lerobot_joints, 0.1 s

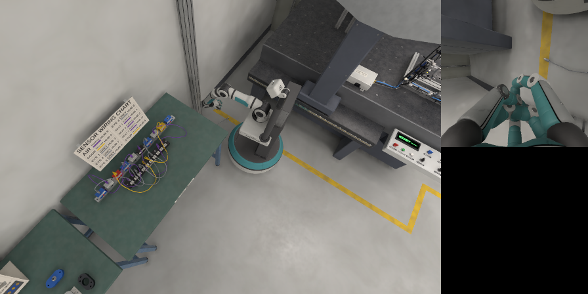R joints 0 78 76 -44 64 13, 522 -155 371, -40 -63 -67, 79 14 -60, 18, tips 0 23 110, 7 -4 142, -16 -18 81, -1 3 139, -23 -7 146. Torso joints 389. Base. Camera -64 1126 2529, 15 -36 -92, -89 -46 3
{"j1.pos": -0.2, "j2.pos": 78.3, "j3.pos": 76.4, "j4.pos": -43.9, "j5.pos": 64.2, "j6.pos": 12.8, "grip.pos": 11, "thumb_x.pos": 0.0, "thumb_y.pos": 23.3, "thumb_z.pos": 109.8, "index_x.pos": 7.4, "index_y.pos": -4.3, "index_z.pos": 141.9, "middle_x.pos": -15.7, "middle_y.pos": -18.4, "middle_z.pos": 81.4, "ring_x.pos": -1.0, "ring_y.pos": 3.5, "ring_z.pos": 138.9, "little_x.pos": -22.8, "little_y.pos": -7.1, "little_z.pos": 146.3, "t1.pos": 388.8, "forward.pos": 0.0, "left.pos": 0.0, "turn_left.pos": 0.0}

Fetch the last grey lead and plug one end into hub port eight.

{"j1.pos": -0.1, "j2.pos": 78.1, "j3.pos": 76.5, "j4.pos": -43.9, "j5.pos": 64.2, "j6.pos": 12.7, "grip.pos": 12, "thumb_x.pos": 0.0, "thumb_y.pos": 27.8, "thumb_z.pos": 100.2, "index_x.pos": 2.2, "index_y.pos": 0.5, "index_z.pos": 138.0, "middle_x.pos": -12.6, "middle_y.pos": -16.7, "middle_z.pos": 93.2, "ring_x.pos": 2.5, "ring_y.pos": -1.7, "ring_z.pos": 134.6, "little_x.pos": -22.8, "little_y.pos": -7.1, "little_z.pos": 146.3, "t1.pos": 365.8, "forward.pos": 0.2, "left.pos": -0.1, "turn_left.pos": 0.0}
